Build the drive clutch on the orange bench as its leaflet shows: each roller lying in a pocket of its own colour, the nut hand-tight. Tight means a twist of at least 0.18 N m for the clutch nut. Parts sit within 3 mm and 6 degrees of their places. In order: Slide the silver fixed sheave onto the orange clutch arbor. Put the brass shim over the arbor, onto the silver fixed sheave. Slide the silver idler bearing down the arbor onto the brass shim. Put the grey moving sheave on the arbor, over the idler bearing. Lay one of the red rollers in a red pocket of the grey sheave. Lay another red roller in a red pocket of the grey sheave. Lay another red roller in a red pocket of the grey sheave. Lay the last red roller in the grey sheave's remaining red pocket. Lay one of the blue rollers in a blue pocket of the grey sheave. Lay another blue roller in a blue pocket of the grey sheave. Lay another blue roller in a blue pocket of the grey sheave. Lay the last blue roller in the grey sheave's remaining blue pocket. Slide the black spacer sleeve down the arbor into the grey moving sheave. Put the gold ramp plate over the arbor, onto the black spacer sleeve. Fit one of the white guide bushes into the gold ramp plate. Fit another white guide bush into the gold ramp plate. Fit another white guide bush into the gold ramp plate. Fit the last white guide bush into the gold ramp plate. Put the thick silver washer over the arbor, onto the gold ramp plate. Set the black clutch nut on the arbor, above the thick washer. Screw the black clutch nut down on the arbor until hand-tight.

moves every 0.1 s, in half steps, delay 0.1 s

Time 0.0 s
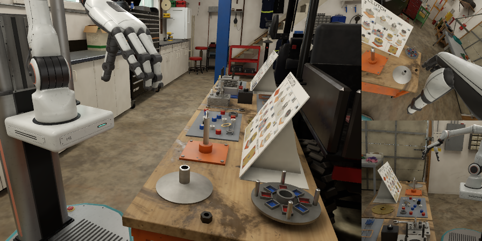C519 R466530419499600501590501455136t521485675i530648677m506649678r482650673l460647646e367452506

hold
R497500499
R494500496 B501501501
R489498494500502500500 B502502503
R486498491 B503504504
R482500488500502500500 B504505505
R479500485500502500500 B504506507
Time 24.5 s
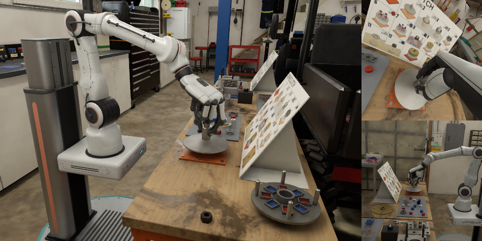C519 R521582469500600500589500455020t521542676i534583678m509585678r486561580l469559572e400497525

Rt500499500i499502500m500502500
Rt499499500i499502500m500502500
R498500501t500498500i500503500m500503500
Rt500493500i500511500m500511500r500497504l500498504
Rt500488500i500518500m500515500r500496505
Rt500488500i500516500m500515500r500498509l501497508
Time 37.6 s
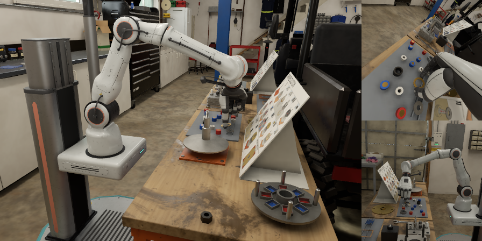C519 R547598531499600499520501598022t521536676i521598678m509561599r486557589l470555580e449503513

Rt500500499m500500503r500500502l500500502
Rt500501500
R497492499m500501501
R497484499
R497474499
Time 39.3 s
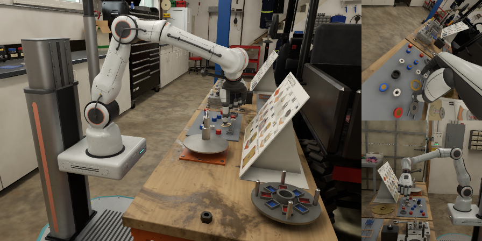C519 R547591531499600499520501598058t521513679i521623681m509562605r486557594l470555585e447502513

Rt500478496i501518496
hold
hold
hold
Rt500509502i500491502
Rt500515502i500485502
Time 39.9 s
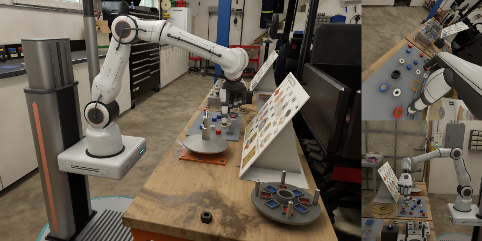C519 R547591531499600499520501598099t521485675i522648676m509562605r486557594l470555585e447502513

Rt500516501i500484501
Rt500511500i500489500
Rt500509500i500490500
Rt500512500i500489500
Rt500511500i500489500
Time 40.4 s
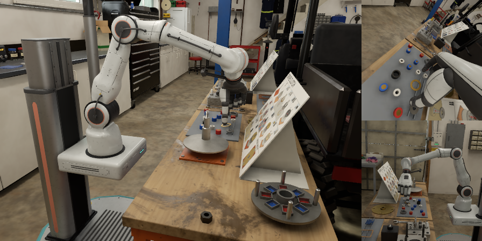C519 R547591531499600499520501598069t522504677i522627678m509562605r486557594l470555585e447502513

Rt500510500i500489499
Rt500508499i499489491
Rt500509494i500488484
Rt500510487i502490481
Rt501509484i501497491
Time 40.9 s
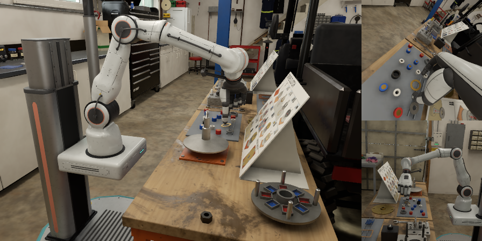C519 R547591531499600499520501598042t522521675i521606669m509562605r486557594l470555585e447502513

Rt500503491i501498494
Rt501504490
Rt501505493i500499501m500500499l500500499
Rt501502496i500501501m501500500
Rt499499502i500499499m500499500
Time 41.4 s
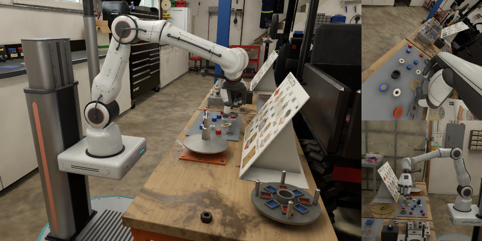C519 R547591531499600499520501598030t523531658i523601657m509562605r486557594l470555585e447502513

Rt499500504i501497497m500500499r500500498l501500499
Rt499499502i500500499m500500499r500500499
Rt501501497i500501500m500500501r500500501l500500501
Rt501500497m500500501l500500501
R499498498500502500500t501502497i500499500r500500501
R499498498499510498500t500501500i500497499m500500499r500500499l500500499
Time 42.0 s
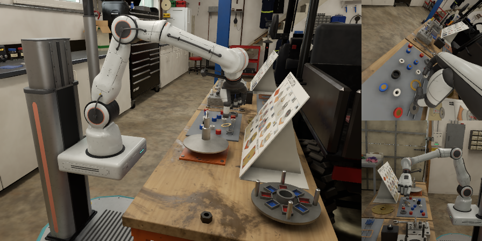C519 R547591531499600499520501598028t523532656i523601656m509562605r486557594l470555584e447502513

R497500499501518497500t500499500i500499500m500500501r500499500l500500501
R497500499501526497500t500499500i500499500m500500501r499500500l501500500
R497500499501534497500t500502499i500497499m500500498r500500498l500500499
R497500499502536495500t500502499i500501500m500500499r500501500l500500499
R497500497502536495500i500501500r500500501l500500501
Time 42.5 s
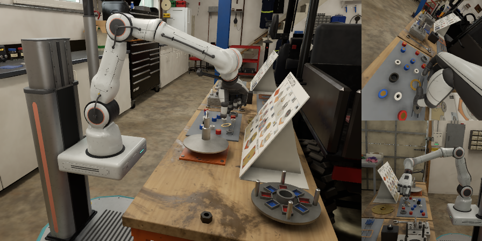C519 R548592532500600500539500592026t523532655i524598656m509562605r486557593l470555584e441500514

R497500497502536495500m500500501l500500501
R497500499502536495500m500500501
R497502499500534496500
R497502499500534496500
R497500499500536496500
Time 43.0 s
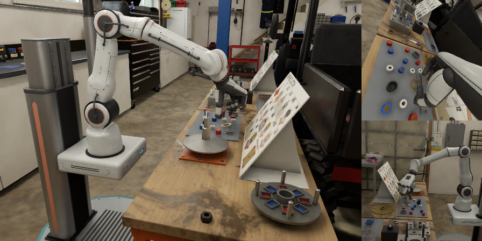C519 R547592532503600501568497574025t523534654i524599656m509562605r486557594l470555585e430497516

R497500499500536496500
R497502499500536496500
R497502499500536496500
R497502499500536496500
R497502499500536496500
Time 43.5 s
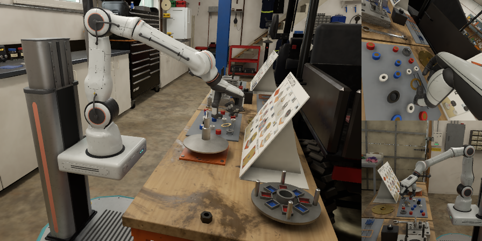C519 R547593532506600501589495546025t523534654i524599656m509562605r486557594l470555585e420496517

R497502499500534496500
R499500498500530496500
R500500500500528496500
R498502501499528498500
R499502498499528498500
